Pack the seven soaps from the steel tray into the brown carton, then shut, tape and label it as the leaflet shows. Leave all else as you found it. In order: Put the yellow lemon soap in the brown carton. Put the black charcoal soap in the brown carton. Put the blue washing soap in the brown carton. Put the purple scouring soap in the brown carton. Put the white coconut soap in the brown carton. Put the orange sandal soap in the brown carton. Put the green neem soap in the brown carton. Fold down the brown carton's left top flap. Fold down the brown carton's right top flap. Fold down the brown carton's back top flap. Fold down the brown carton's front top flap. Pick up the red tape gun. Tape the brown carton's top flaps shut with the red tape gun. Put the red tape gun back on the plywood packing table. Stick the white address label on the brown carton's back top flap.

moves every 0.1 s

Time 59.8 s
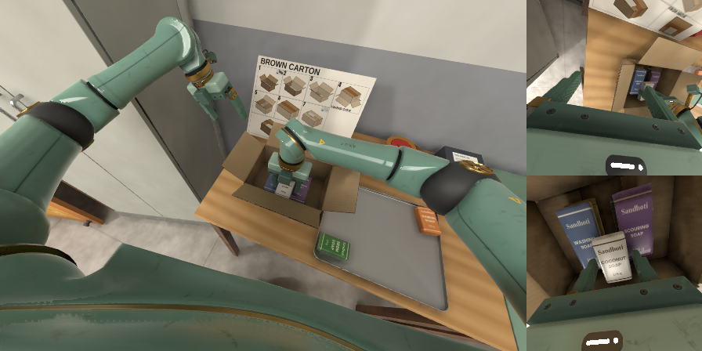C556 R520634325500600499593500462061e580569286 L477598367537593501586466462110e408561315

R500477499
R500455498
R503445497
R509449496499500500511
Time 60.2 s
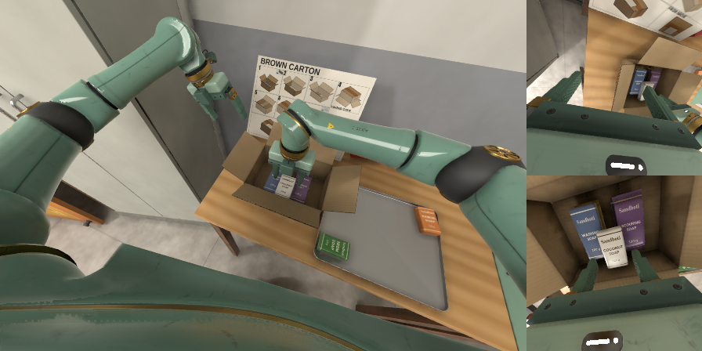C556 R520619324500600500593500462061e583560288 L477598367537593501586466462110e408561315

R526463494499498500500
R543479493499497500500
R554491492500497500500
R557496492500497500500
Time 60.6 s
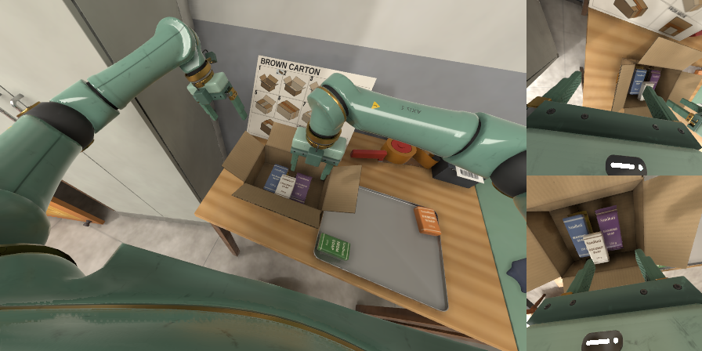C556 R536609322500600500594500466072e597553284 L477598367537593501586466462110e408561315

R557499491499496500500
R556499490499496500500
R556499489499497500500
R556499488500497500500
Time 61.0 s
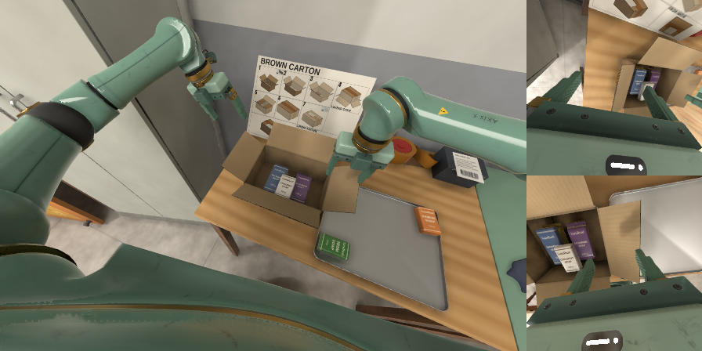C556 R559608318499600499596501471072e615550271 L477598367537593501586466462110e408561315

R555500489500497499500
R554501490500497499500
R553505491499497499500
R553511491499498500500
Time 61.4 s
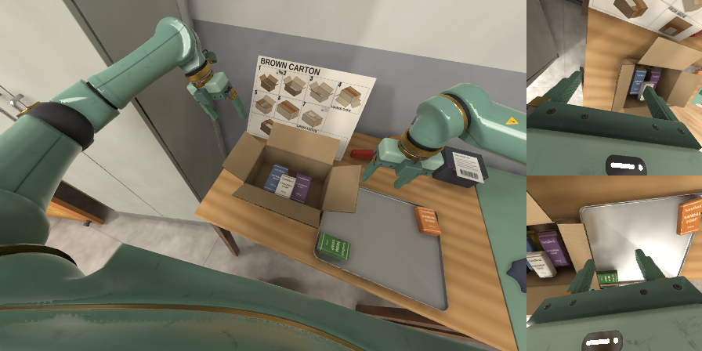C556 R582609314500600499597500475072e626548256 L477598367537593501586466462110e408561315

R552516491500498500500
R552519491
R551521491500499499500
R549521491500498499500
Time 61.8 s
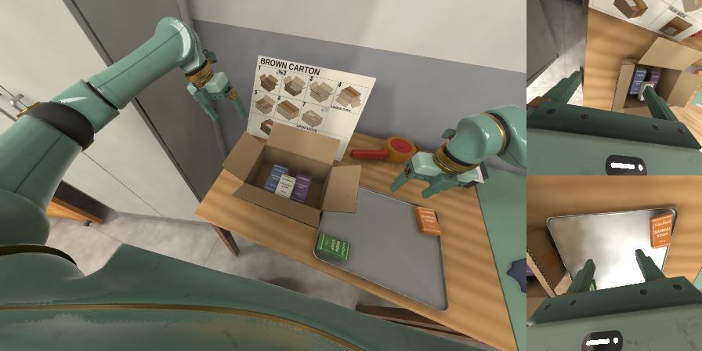C556 R602616310499600499597501477072e632549244 L477598367537593501586466462110e408561315

R549520489
R550519488500498500500
R550518489
R545516491501499499500
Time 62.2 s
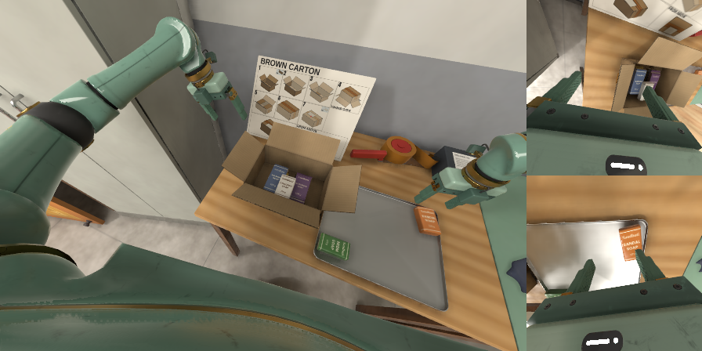C556 R623625306499600498598501480072e634551236 L477598367537593501586466462110e408561315

R528510495501499499500
R511504498
hold
hold
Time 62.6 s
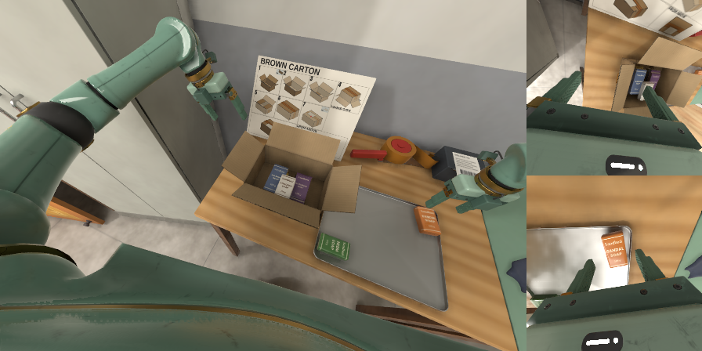C556 R633629304500600499598500481072e634552234 L477598367537593501586466462110e408561315

hold
hold
R498521494500501500500
R497542488
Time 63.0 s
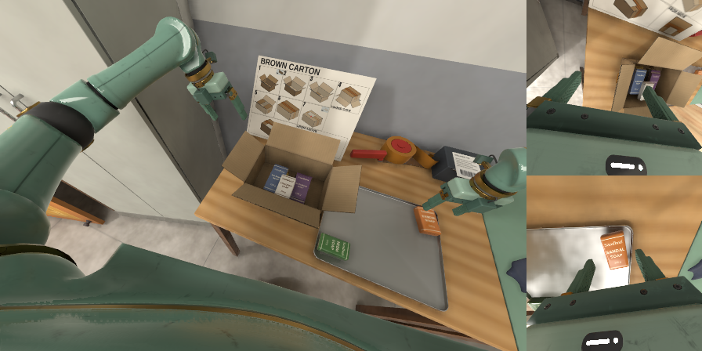C556 R632634302500600499598500480072e634553234 L477598367537593501586466462110e408561315

R498544490
R500531496
R500516499
hold
